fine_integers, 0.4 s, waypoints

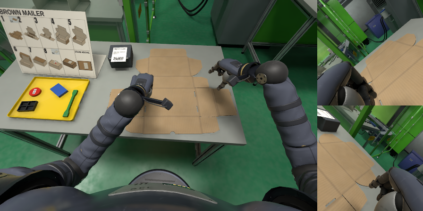R 548 -211 920, 20 14 -97, 89 38 24, 47, tips 15 4 126, 16 88 128, 6 43 73, -10 40 65, -22 39 59. L 476 64 908, 33 -4 -94, -94 10 -33, 0, tips 21 -45 81, 17 -48 125, 6 -44 74, -10 -40 66, -22 -39 59. Camera 118 4 1374, 52 3 -85, 6 -100 0
54786,-21106,91977,16649,25353,3537,4652,1543,407,12575,1572,8782,12817,591,4337,7336,-1000,3986,6529,-2173,3892,5892,47583,6375,90805,-19395,21487,-3737,0,2148,-4457,8071,1718,-4781,12452,625,-4354,7443,-972,-3992,6606,-2246,-3890,5948

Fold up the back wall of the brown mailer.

62179,-19463,88708,13309,26332,5646,3347,1554,1440,10843,1546,8181,11208,588,4338,7357,-1008,3950,6620,-2142,3890,5941,47703,1763,87363,-17947,20953,-5500,0,2225,-4496,8040,1692,-4828,12475,623,-4341,7432,-974,-3993,6597,-2245,-3890,5982
